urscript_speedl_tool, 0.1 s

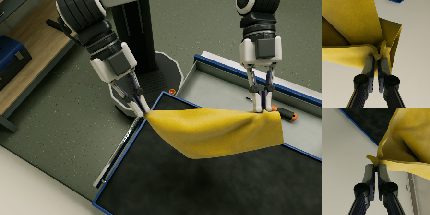R -68 461 253, 41 74 -53, 80 -1 60, 3. L 186 463 254, 2 49 -87, 100 -7 -1, 5. Camera 1766, -5 88 48, 100 5 0

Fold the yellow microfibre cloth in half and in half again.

speedl(in_tool([0.028, 0.034, -0.035, -0.01, 0.17, 0.02]), a=5) # right
rq_move(255) # right
speedl(in_tool([0.081, -0.040, -0.017, 0.15, 0.34, -0.03]), a=5) # left
rq_move(244) # left
